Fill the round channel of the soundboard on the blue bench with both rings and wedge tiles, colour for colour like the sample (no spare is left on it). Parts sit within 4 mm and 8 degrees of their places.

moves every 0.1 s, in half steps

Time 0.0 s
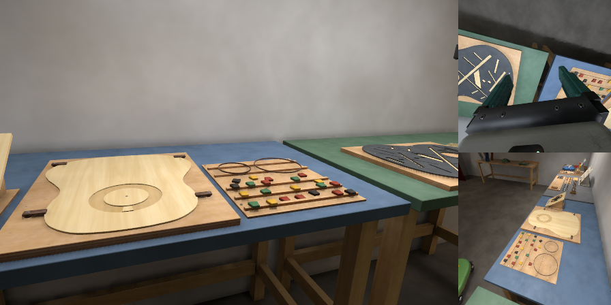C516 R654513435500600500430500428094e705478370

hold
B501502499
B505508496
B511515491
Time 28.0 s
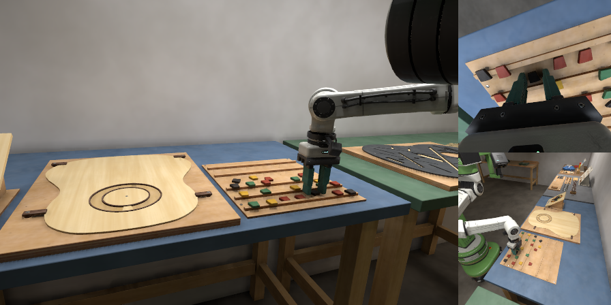C516 R563579427500600500403500474034e631504377

R500498500500500500500
R500498500
hold
hold
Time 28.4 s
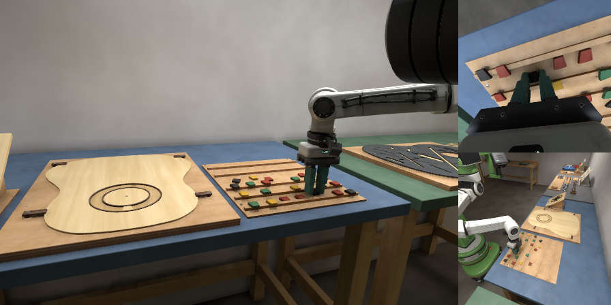C516 R563579427500600500403500474023e631504377

hold
hold
R500490500e500486503
R497480500
R490470498
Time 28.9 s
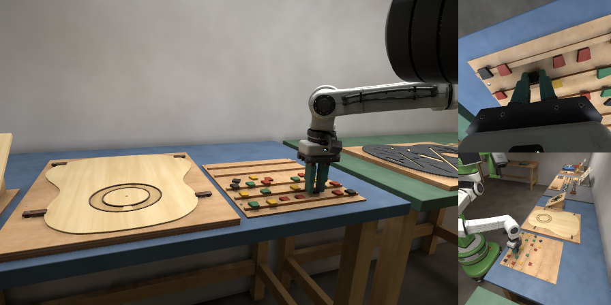C516 R563578427500600500403500474022e631502377

R479468494500498500500
R461470488500490500500
R442476481500480500500
R434482477499466498500
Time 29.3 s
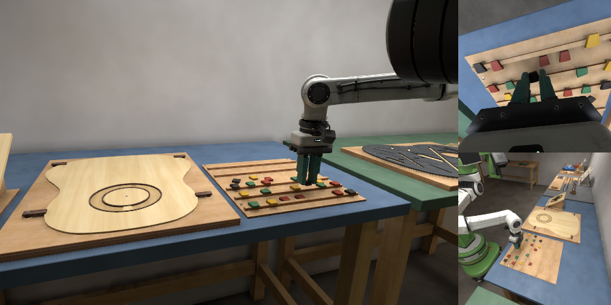C516 R554571425500600500406500467022e628499381

R434486477497454500500e464482541
R434490477497440500500
R434492477497430500500
R434492477497426500500
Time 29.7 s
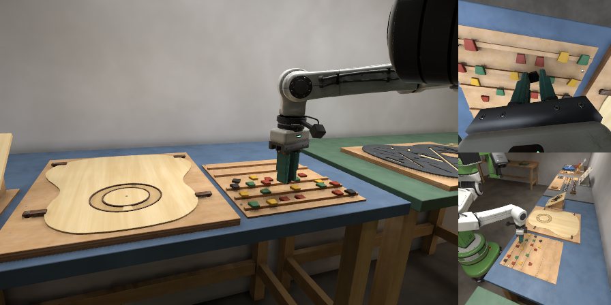C516 R542569421501600499423500436022e619496390

R432492476497426500500
R433494473497426500500e445488541
R433496473497426500500e444486539
R431496474496426501500
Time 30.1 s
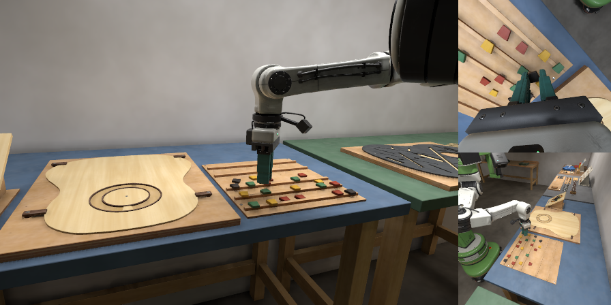C516 R526567414503600498475498403022e607494399

R428498477496426501500
R429500478497426503500
R431502480497426503500
R429500478497424503500e428490529
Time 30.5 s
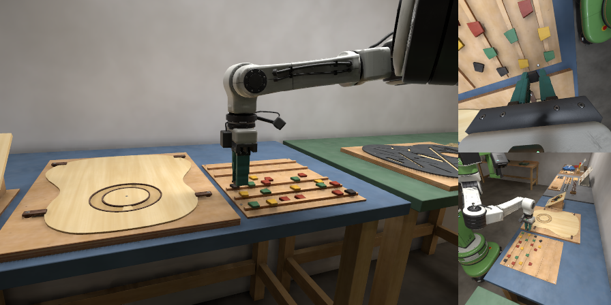C516 R511568410503600496530496405022e594494406

R428498477496424501500e424488528
R431496477496426501500
R431498477495426504500
R432500476495426504500
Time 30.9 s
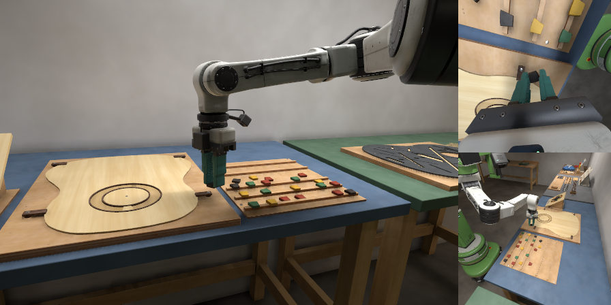C516 R495567405504600495576494436022e578493411

R434502477494426502500
R434502477494426502500e424498509
R434502477495426504500e424494506
R432504476495426504500
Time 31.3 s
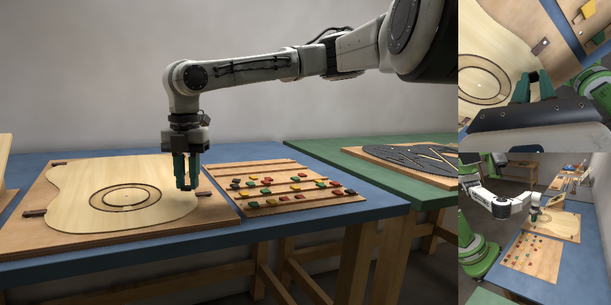C516 R481568400506600494599493486022e562493413

R432506476495426504500
R434504477495430504500
R434506477495438504500e431506493
R438508479495452504500
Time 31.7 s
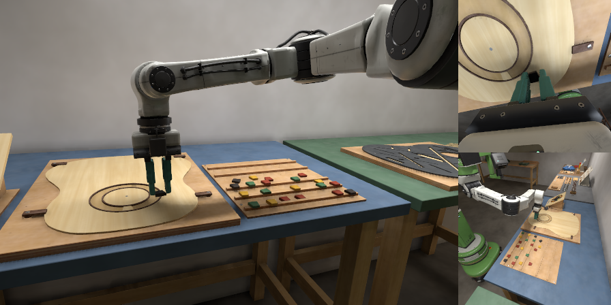C516 R467569395507600493593496537022e546496412

R446510483497464503500
R464514488498476501500
R479510494498486501500
R492510496498494501500
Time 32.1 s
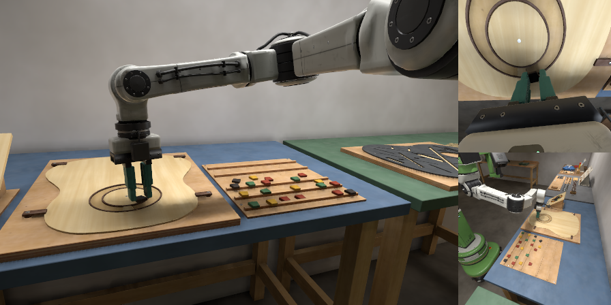C516 R459571392507599493584498554022e537498411

hold
R500502500
hold
hold
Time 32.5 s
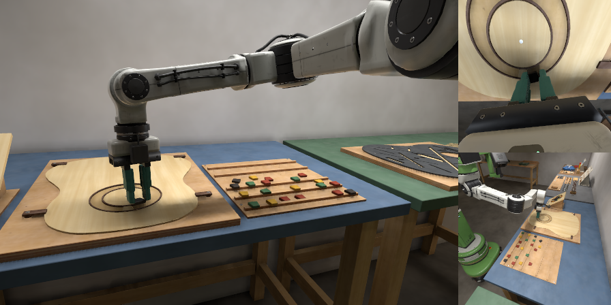C516 R458573392507599492584498555022e537498411

hold
R503504500
R504510502
R501512502
R500508500
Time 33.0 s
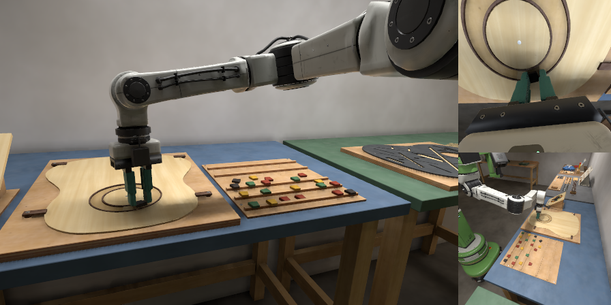C516 R458574392507599492584498555022e538499411

R497504500500504500500
R494500502501506502500
R496500501507506505500
R497502497509506508500
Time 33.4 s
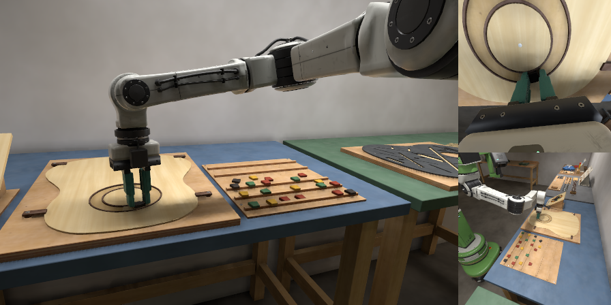C516 R457575393505600494585498552022e538500410

R499502496509504508500e508494504
R500502497508502506500
hold
hold
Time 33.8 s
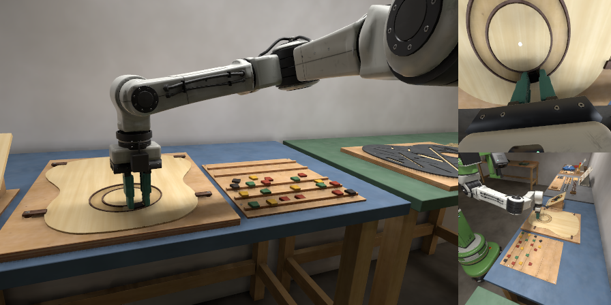C516 R457576392501600500587500550022e539499411

hold
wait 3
R500502500
hold
hold
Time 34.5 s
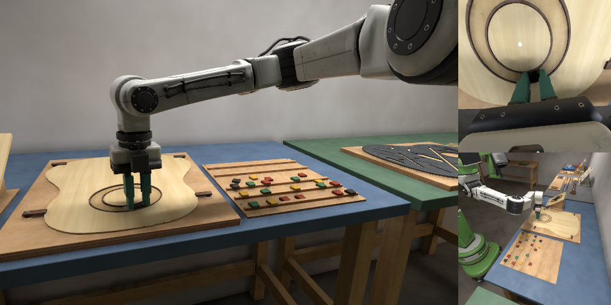C516 R457576392501600499586500550022e539499411

hold
R502500499500500500515
R502500499500500500504
hold
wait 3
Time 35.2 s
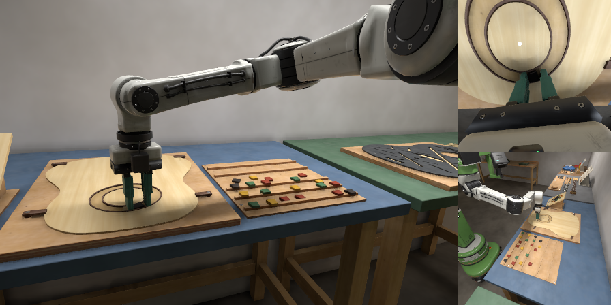C516 R457576392501600499586500550026e539500411

R498494501
R498484501
R510476502501502502500
R531472505501504502500
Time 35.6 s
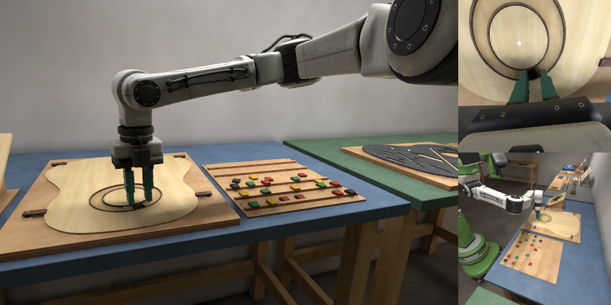C516 R459572392500600500587500549026e540498411

R554472515500508500508
R577476524500508500500
R598482530500508500500e602480506
R611484532499508498500e616476501
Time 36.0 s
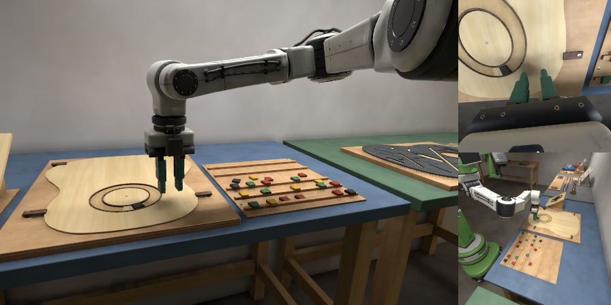C516 R477567398500600500590500544031e557494413

R618488534499508498500e621478492
R622496533500508500500e625484484
R621494534500508500500e624484474
R619500533499510498500e617490464
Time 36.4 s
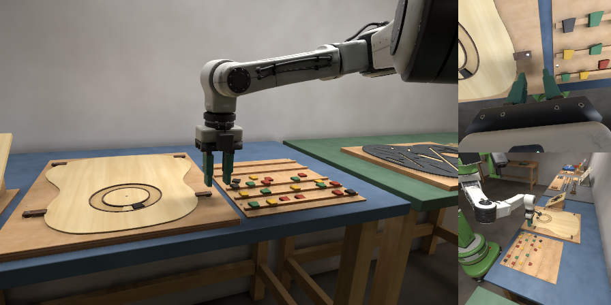C516 R502566405500600499592500538034e584491410

R618502534502508499500e613488457
R618506534502508499500
R614510529500508500500
R606514526500508500500
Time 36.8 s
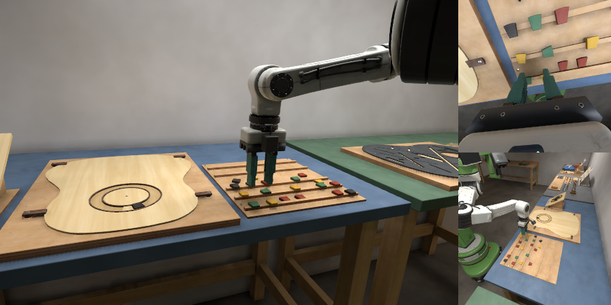C516 R527568412500600500595500533034e607489399

R587514523500508500500
R565516518499508498500
R544516512500510500500
R526516506502510499500
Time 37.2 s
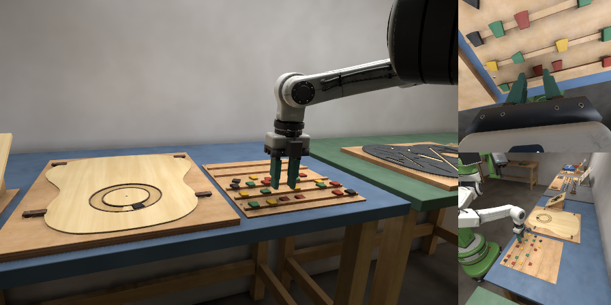C516 R539571416500600500596501527034e619490391

R513512502502506499500
R504508502
R501502502500502500500
R500500500
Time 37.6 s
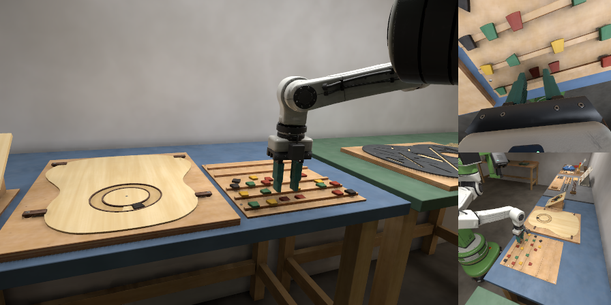C516 R541573416500600500597500524034e620492390

hold
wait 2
R497512500e495504504
R496524501e492510506
R496526501
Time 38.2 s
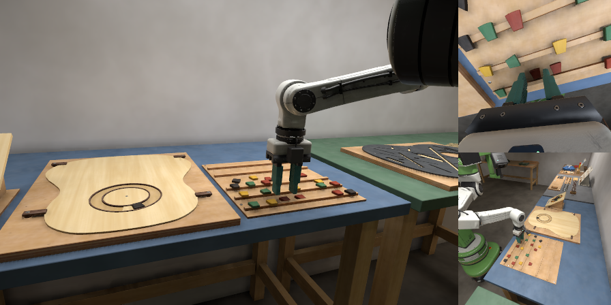C516 R540576416500600500597500524034e619493390

R498520501
R500514500
R500508497
hold
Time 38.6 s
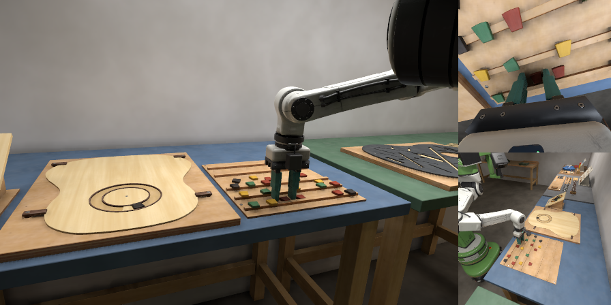C516 R540579416500600500597500524034e618495391

hold
R500500500
R500500500500502500478
hold
R500498500500500500500
